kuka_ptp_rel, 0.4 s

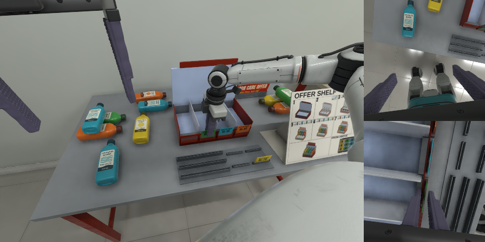R joints 103 63 -117 100 93 -74 145, 453 -360 83, 0 0 -100, -94 35 0, 16. L joints 126 10 -85 82 125 -105 78, 373 -1 412, 0 0 -100, 0 -100 0, 128. Torso joints 354. Base. Head -30 43. Camera 142 -41 548, 63 -37 -68, -50 -87 0

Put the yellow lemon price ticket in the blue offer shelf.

R: PTP_REL {A1 3.36, A2 2.74, A3 1.95, A4 2.71, A5 1.09, A6 -4.84, A7 -0.57}
L: PTP_REL {A1 0.03, A2 -0.06, A3 0.01, A4 -0.04, A5 0.01, A6 -0.01, A7 0.02}
